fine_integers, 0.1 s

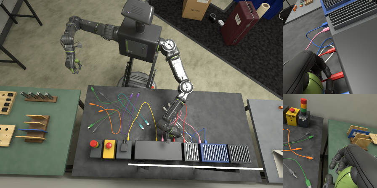R 360 -348 230, 4 38 -93, 100 -7 1, 4, tips 17 33 106, 18 61 108, 6 44 74, -10 40 66, -21 39 59. L 584 452 39, 24 10 -97, 38 -93 0, 0, tips 16 -36 106, 19 -53 108, 7 -45 63, -10 -43 56, -22 -42 51. Base. Camera 841 204 1258, -40 -6 -92, -28 96 6
36044,-34825,23045,-20827,-19508,-4224,394,1718,3327,10639,1807,6086,10791,631,4355,7411,-985,4010,6597,-2146,3925,5941,58417,45160,3920,-30076,-5873,-3892,0,1575,-3647,10603,1891,-5268,10809,659,-4454,6313,-1018,-4292,5644,-2171,-4166,5121,0,0,0

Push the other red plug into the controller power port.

36037,-34797,23050,-20834,-19516,-4215,397,1719,3320,10640,1795,6102,10797,622,4357,7399,-992,4026,6548,-2128,3923,5949,58897,45033,4015,-29879,-6389,-4242,0,1841,-4377,10269,2041,-4527,10375,658,-4454,6257,-1029,-4304,5646,-2091,-4124,5119,28,5,-6
